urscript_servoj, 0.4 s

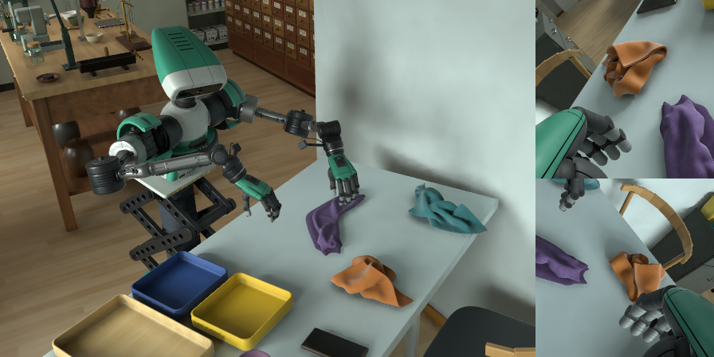R joints 122 65 -97 109 -95 62 -156, 571 -211 177, 0 0 -100, 92 40 0, 60, tips 15 9 124, 21 84 126, 4 84 125, -13 85 122, -27 87 109. L joints 84 28 -55 80 61 -74 9, 667 74 120, -1 0 -100, -83 55 0, 51, tips 15 -15 124, 21 -80 126, 4 -81 126, -12 -81 122, -28 -83 109. Torso joints 145. Base. Camera 1501 -1344 1075, -55 69 -47, 80 60 -6
servoj([2.1288, 1.1332, -1.6858, 1.9079, -1.6517, 1.0748, -2.7207]) # right
rq_move(96) # right
set_thumb([0.015, 0.009, 0.124]) # right
set_index([0.021, 0.084, 0.126]) # right
set_middle([0.004, 0.084, 0.125]) # right
set_ring([-0.013, 0.085, 0.122]) # right
set_little([-0.027, 0.087, 0.109]) # right
servoj([1.4674, 0.4821, -0.9517, 1.4023, 1.0608, -1.2910, 0.1524]) # left
rq_move(120) # left
set_thumb([0.015, -0.015, 0.124]) # left
set_index([0.021, -0.080, 0.126]) # left
set_middle([0.004, -0.081, 0.126]) # left
set_ring([-0.012, -0.081, 0.122]) # left
set_little([-0.028, -0.083, 0.109]) # left
set_torso([0.145])
set_base([0.000, 0.000, 0.0000])

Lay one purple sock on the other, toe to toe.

servoj([2.1354, 1.2527, -1.6624, 1.9522, -1.5997, 1.0976, -2.8268]) # right
set_thumb([0.015, 0.010, 0.124]) # right
set_index([0.021, 0.085, 0.126]) # right
set_middle([0.004, 0.085, 0.125]) # right
servoj([1.5242, 0.2664, -1.0118, 1.1448, 1.1010, -1.2009, -0.0232]) # left
rq_move(123) # left
set_thumb([0.015, -0.014, 0.124]) # left
set_index([0.021, -0.079, 0.126]) # left
set_middle([0.004, -0.080, 0.126]) # left
set_little([-0.028, -0.082, 0.109]) # left
set_torso([0.141])
set_base([0.000, 0.000, 0.0001])
